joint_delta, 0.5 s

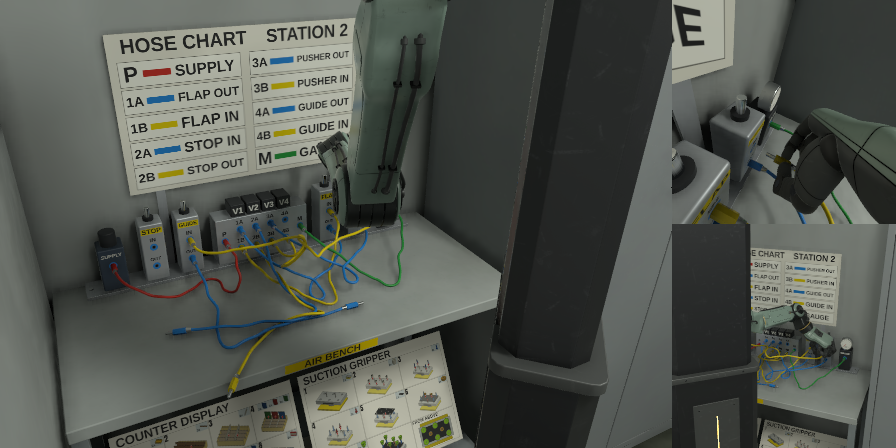R joints 64 21 67 -34 -65 86, 275 -613 85, 19 -19 -96, -72 -69 0, 0, tips 22 44 128, 24 67 131, 8 54 75, -14 52 67. Torso joints 823. Base. Camera -57 642 733, 28 -84 -46, -95 -32 0

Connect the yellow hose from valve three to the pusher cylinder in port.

R498508483496509509500t505527483i506475481m500500499r500500500
